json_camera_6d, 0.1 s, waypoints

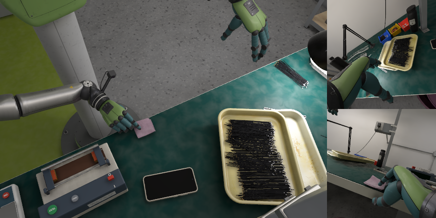R -95 61 876, 68 60 42, 36 22 -90, 30, tips 15 5 124, 16 55 126, 6 44 74, -10 41 66, -21 39 60. L 226 -183 729, -2 53 85, -71 -60 36, 96, tips 15 12 123, 21 -106 124, 4 -106 125, -13 -107 122, -28 -104 102. Camera 783, 2 -53 -85
{"right": {"position": [-0.095, 0.061, 0.876], "rotation": [0.635, -0.770, 0.066, 0.363, 0.222, -0.905], "gripper": 0.030, "thumb": [0.015, 0.005, 0.124], "index": [0.016, 0.055, 0.126], "middle": [0.006, 0.044, 0.074], "ring": [-0.010, 0.041, 0.066], "little": [-0.021, 0.039, 0.060]}, "left": {"position": [0.226, -0.183, 0.729], "rotation": [-0.700, 0.597, -0.392, -0.714, -0.600, 0.361], "gripper": 0.096, "thumb": [0.015, 0.012, 0.123], "index": [0.021, -0.106, 0.124], "middle": [0.004, -0.106, 0.125], "ring": [-0.013, -0.107, 0.122], "little": [-0.028, -0.104, 0.102]}}

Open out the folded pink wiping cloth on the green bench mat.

{"right": {"position": [-0.097, 0.058, 0.880], "rotation": [0.626, -0.773, 0.105, 0.347, 0.155, -0.925], "gripper": 0.020, "thumb": [0.015, 0.014, 0.125], "index": [0.016, 0.052, 0.125], "middle": [0.006, 0.044, 0.074], "ring": [-0.010, 0.041, 0.066], "little": [-0.021, 0.039, 0.060]}, "left": {"position": [0.226, -0.183, 0.729], "rotation": [-0.700, 0.597, -0.392, -0.714, -0.600, 0.361], "gripper": 0.096, "thumb": [0.015, 0.012, 0.123], "index": [0.021, -0.106, 0.124], "middle": [0.004, -0.106, 0.125], "ring": [-0.013, -0.107, 0.122], "little": [-0.028, -0.104, 0.102]}}
